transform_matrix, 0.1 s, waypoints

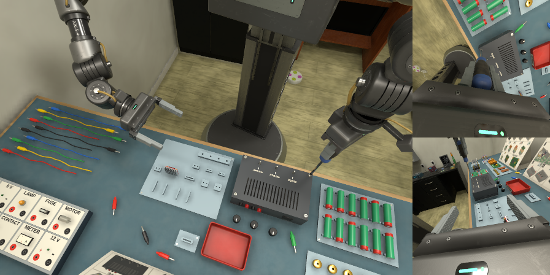R 512 -86 165, -11 96 -26, 99 11 0, 110. L 397 317 220, 0 0 -100, 88 -47 0, 29. Base. Camera 777 200 719, -45 -28 -85, -50 86 -2
right matrix: -0.026 0.994 -0.108 0.512 0.255 0.111 0.960 -0.086 0.966 -0.002 -0.257 0.165; gripper: 0.110
left matrix: 0.473 0.881 0.001 0.397 0.881 -0.473 0.003 0.317 0.003 -0.001 -1.000 0.220; gripper: 0.029
base: 0.000 0.000 0.000

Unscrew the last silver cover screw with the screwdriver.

right matrix: -0.030 0.994 -0.108 0.513 0.245 0.112 0.963 -0.085 0.969 0.002 -0.247 0.164
left matrix: 0.281 0.960 -0.001 0.397 0.960 -0.281 0.003 0.317 0.002 -0.001 -1.000 0.218; gripper: 0.000
